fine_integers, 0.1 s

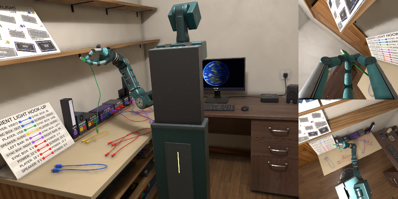R 32 535 1329, -87 49 -7, 14 11 -98, 1, tips 0 -9 151, 8 4 149, -7 4 149. Base. Camera -1120 -276 1426, 90 37 -25, 36 -93 -9
3243,53536,132913,-13787,-9695,6813,78,0,-915,15117,750,433,14861,-715,413,14879,0,0,0

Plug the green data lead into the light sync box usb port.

3784,53520,132898,-13810,-9654,6773,11,0,-333,14820,-757,-371,13765,788,-389,13780,-1,0,132
